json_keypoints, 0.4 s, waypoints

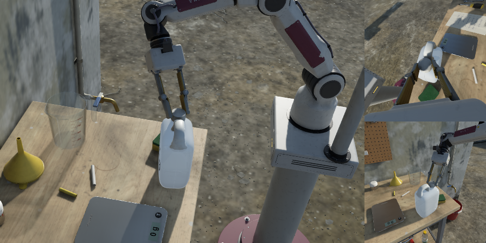R 473 342 213, -39 60 -70, 84 55 0, 39. Camera 386 1376 1033, 5 -77 -64, -99 -14 9
{"arm": {"points": [519.8, 270.6, 297.6, 448.7, 325.9, 213.0, 498.1, 358.1, 213.2]}}

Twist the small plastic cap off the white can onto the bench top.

{"arm": {"points": [541.0, 290.2, 293.8, 453.0, 317.1, 209.2, 497.5, 371.5, 209.3]}}
